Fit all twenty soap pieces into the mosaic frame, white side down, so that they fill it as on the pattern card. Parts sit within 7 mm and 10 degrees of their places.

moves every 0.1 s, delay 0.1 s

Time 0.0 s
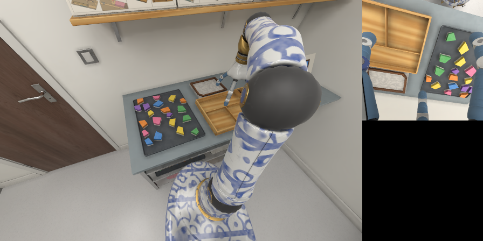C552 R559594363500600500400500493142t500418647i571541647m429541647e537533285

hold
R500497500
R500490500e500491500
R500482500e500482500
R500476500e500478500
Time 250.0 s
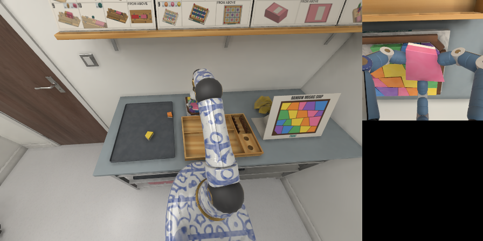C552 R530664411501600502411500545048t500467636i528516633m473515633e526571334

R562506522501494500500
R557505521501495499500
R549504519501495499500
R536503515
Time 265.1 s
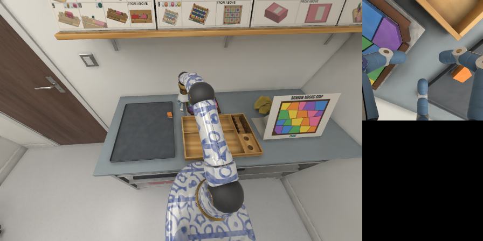C552 R502669408502600498402501483054t500465636i530518636m470517636e519575336

R444508495502530500500
R455508496501524501500
R468507497501517501500
R480505498500511501500
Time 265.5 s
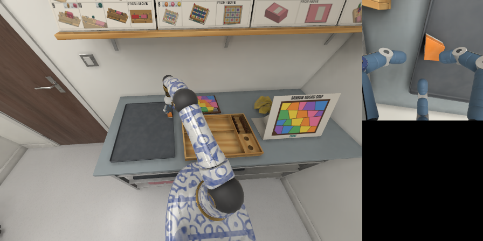C552 R480672406501600500403501523054t500465636i530518636m470517636e505581333

hold
R498500500
hold
hold
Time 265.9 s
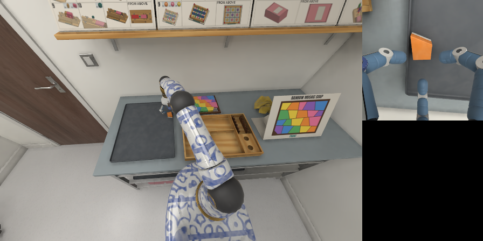C552 R476673406500600500404500530054t500465636i530518636m470517636e502583333

R500508500
R500516500
R500518501
R500514501501500500500
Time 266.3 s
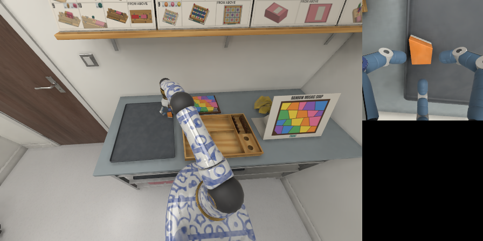C552 R476677406500600499404500529054t500465636i530518636m470517636e502585334

R501508500
hold
hold
hold
Rt500506496i495497496m505497497
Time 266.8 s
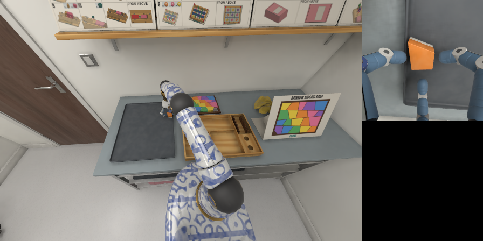C552 R477680406500600500404500529054t500465636i530518636m470517636e501587335

Rt500511496i491494496m510494497
Rt500511497i490494497m510494497
Ri494497499m506497499
Rt500496502i499499499m501500499
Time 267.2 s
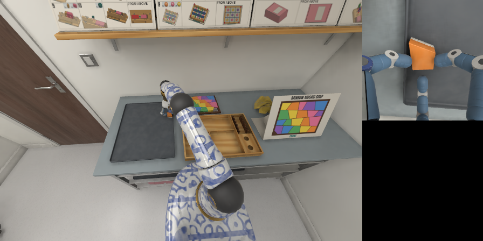C552 R477680406500600500404500529036t500474633i523514634m479512633e501587335

Rt500495501i496496497m503498498
Rt500499500i493494495m506496496
Rt500503498i491494494m508495495
Ri493496496
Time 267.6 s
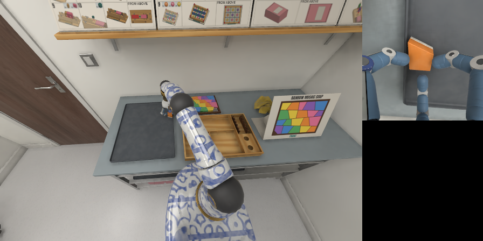C552 R477680406500600500404500529033t500470634i520512631m483510630e501587335

Rt500509494i491493497m507496498
Rt500510494
Ri494490497
Rt500508496i495488495
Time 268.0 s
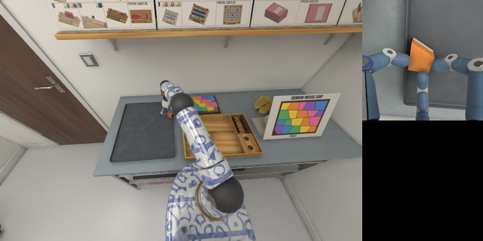C552 R477680406500600500404500529025t500471633i516515632m490505627e501587335

R500497500
R500492501
R500486501i495487494
R500479500
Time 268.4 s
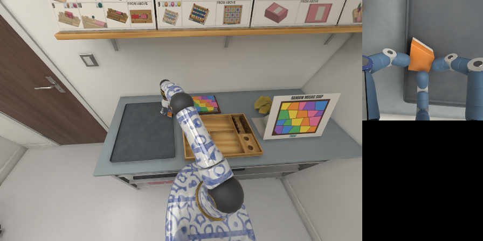C552 R477678406500600500404500529024t500471633i516515633m491505627e502586334

R503476500500502500500
R508476501500504500500t500508496i495486494
R518482502499509500500
R530489503499515500500
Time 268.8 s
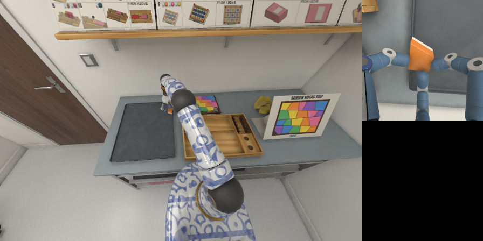C552 R479668407500600500406500534025t500470634i517514633m491505627e503581333

R544494505500521500500
R555495506500526500500
R561496506500530500500e519491502
R563499506500531500500
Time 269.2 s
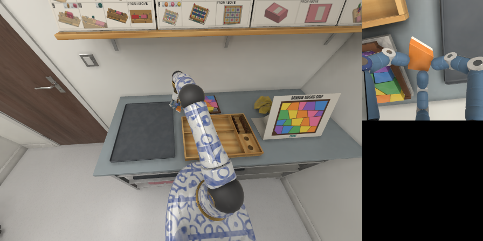C552 R499666409500600500422500563025t500470634i517513633m491505627e510576333

R563500506500531499500
R565501506499531499500
R566501506499531500500
R567500506500531499500
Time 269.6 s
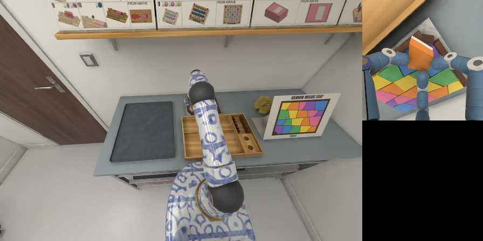C552 R527666412500600499459501591025t500470634i517513633m491505627e520574335

R566500505501531499500
R564502504501531500500
R560503505500529500500
R554503506500526499500
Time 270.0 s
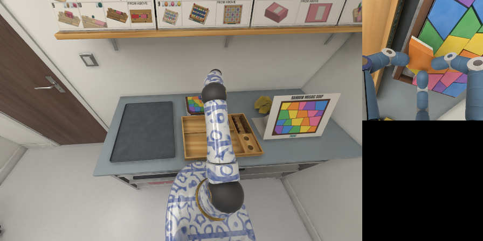C552 R555666414500600500505500600025t500470634i517513633m491505627e532578339

R543503505501521499500
R530501502501515500500
R518500501500509500500
hold
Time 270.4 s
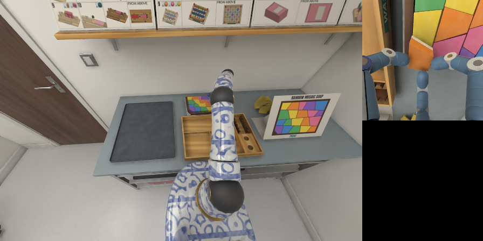C552 R571667416500600500533500594025t500470634i517513633m491505627e542584342

R501500500
hold
hold
R500501500500499498500
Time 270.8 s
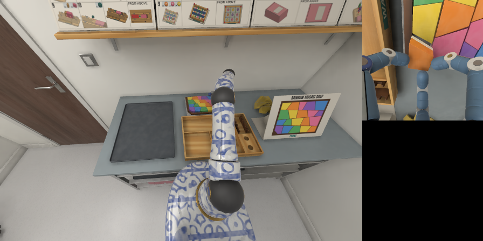C552 R572667416500600499534500594025t500470634i517513633m491505627e543585342

R500504500498497495500
R499505499496496494500
R499505499497498496500
R500505499499499498500
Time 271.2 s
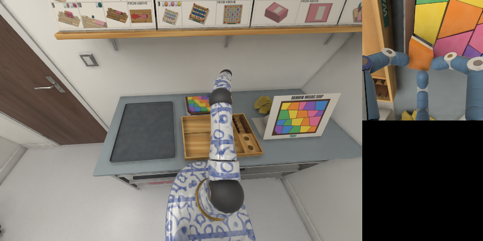C552 R572669415507600496530502595025t500470634i517513633m491505627e542587343

R500505500
R498505501
R498504501
R498504502
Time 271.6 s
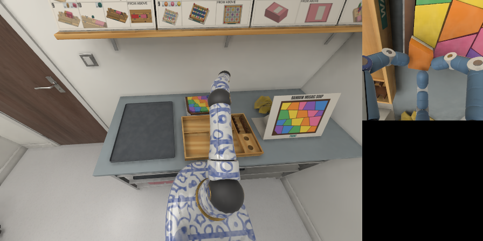C552 R572671416508600496530502595025t500470634i517513633m491505627e541589343

R498504502
R499505501
R500505500
R501505500
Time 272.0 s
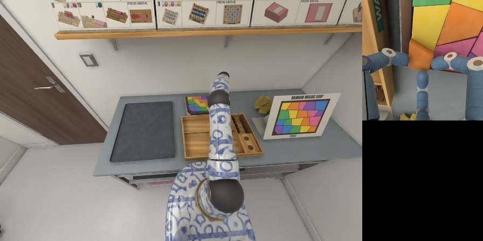C552 R572673416508600496530502595025t500470634i517513633m491505627e541590344

R501503500
hold
hold
Rt500506497i494493496
Rt500502499i499497499
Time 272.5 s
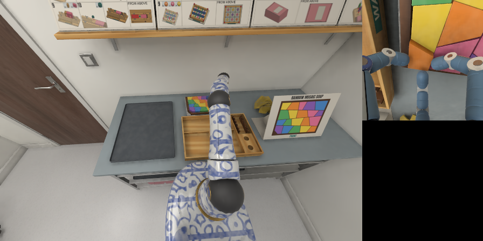C552 R572675416508600496530502595025t500470634i517513633m491505627e541591344

Rt500499501i501500500
Ri502500500m499501500
Rt500498503i502501500m498501500
Rt500496505i507504500m492505502
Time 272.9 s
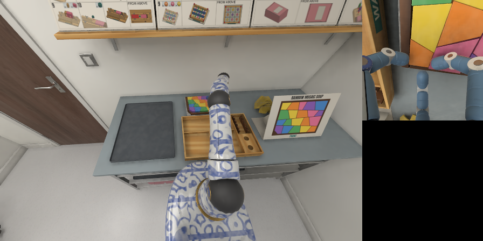C552 R572675416508600496530502595026t500469635i518513633m491505627e541591344

Rt500496504i509504500m485509504
Rt500496502m484509505
Rt500499498
Rt500501496i502500500m493504502
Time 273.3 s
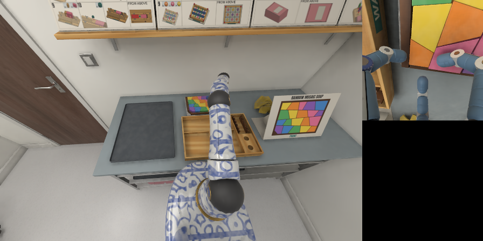C552 R572675416508600496530502595046t500464639i526517633m477513631e541591344

Rt500503495
Rt500503496
R500497500
R501490500
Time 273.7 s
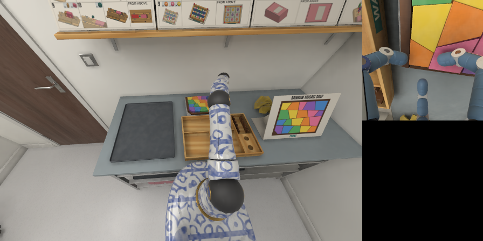C552 R572674416508600496530502595048t500468633i527517633m472516633e541591344

R501482500
R498473499
R494467496500500501500e493481494
R486464489501500502500e485468488
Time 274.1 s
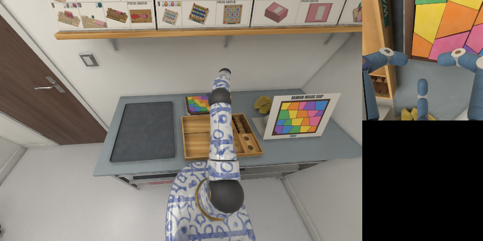C552 R571665416507600496530501595048t500468633i528517633m472516633e541588343

R479464483502500503500e482459482
R474465479502500504500e482458478
R474468479501500504500
R479475483500500503500
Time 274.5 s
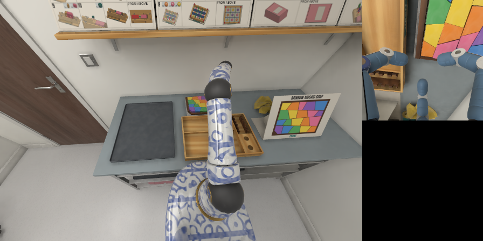C552 R562651409503600500530499595048t500468633i528516633m472516633e534572336

R486483488500500502500
R493492494
R498497498
hold
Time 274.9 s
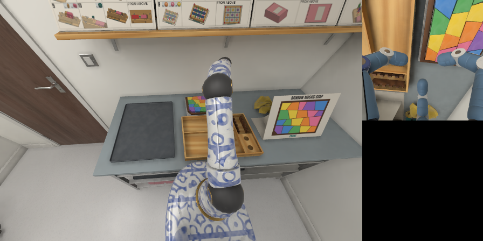C552 R557645405500600500530500595048t500468633i528516633m472516633e530563330

hold
hold
hold
hold
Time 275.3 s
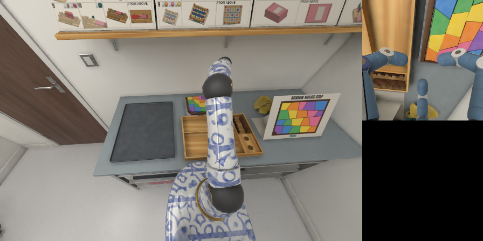C552 R557644405500600500530500595048t500468633i528517633m472516633e530563330

hold
hold
hold
hold
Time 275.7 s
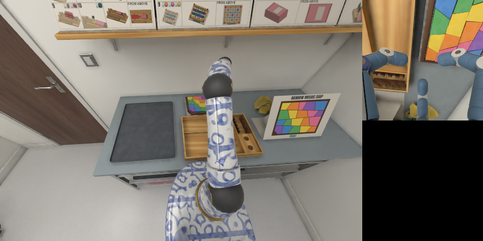C552 R557645405500600500530500595048t500468633i528516633m472516633e530563330

done
